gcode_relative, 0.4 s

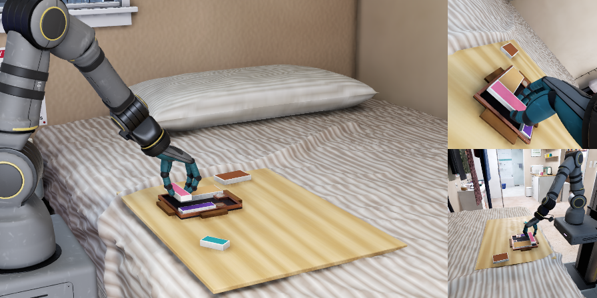R 427 152 49, 0 2 -100, 100 -1 0, 22, tips 13 23 104, 18 56 105, 4 57 105. Base. Camera -89 -1203 546, 40 87 -27, 91 -42 -2

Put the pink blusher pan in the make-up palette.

G91 G1 X-1.8 Y-0.2 Z-3.7 A0.0 B0.0 C0.0 S6.8
